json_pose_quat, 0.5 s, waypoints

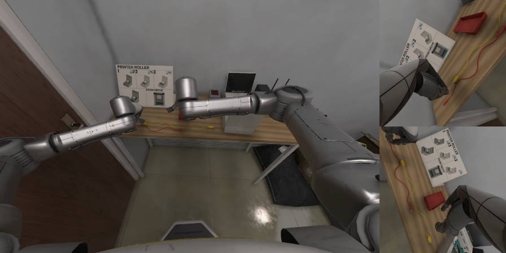R 651 -22 1071, 13 -32 -94, 93 37 0, 19, tips 14 26 134, 16 76 135, 7 47 80, -11 44 71. L 675 276 989, 10 36 -93, -97 26 0, 0, tips 18 -46 134, 18 -55 136, 7 -48 68, -11 -47 60. Base. Head -3 48. Camera 136 -3 1520, 66 -4 -75, -5 -100 0
{"right": {"position": [0.651, -0.022, 1.071], "rotation": [0.145, 0.551, 0.816, -0.097], "gripper": 0.019, "thumb": [0.014, 0.026, 0.134], "index": [0.016, 0.076, 0.135], "middle": [0.007, 0.047, 0.080], "ring": [-0.011, 0.044, 0.071]}, "left": {"position": [0.675, 0.276, 0.989], "rotation": [0.152, -0.596, 0.780, 0.116], "gripper": 0.000, "thumb": [0.018, -0.046, 0.134], "index": [0.018, -0.055, 0.136], "middle": [0.007, -0.048, 0.068], "ring": [-0.011, -0.047, 0.060]}, "base": [0.000, 0.000, 0.000], "head": [-0.052, 0.838]}

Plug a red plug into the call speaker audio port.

{"right": {"gripper": 0.020, "index": [0.016, 0.075, 0.135], "middle": [0.007, 0.047, 0.079], "ring": [-0.011, 0.044, 0.070]}, "left": {"position": [0.675, 0.276, 0.988], "rotation": [0.153, -0.596, 0.780, 0.116], "gripper": 0.062, "thumb": [0.010, 0.003, 0.135], "index": [0.016, -0.110, 0.135], "middle": [0.007, -0.047, 0.075], "ring": [-0.011, -0.045, 0.069]}}
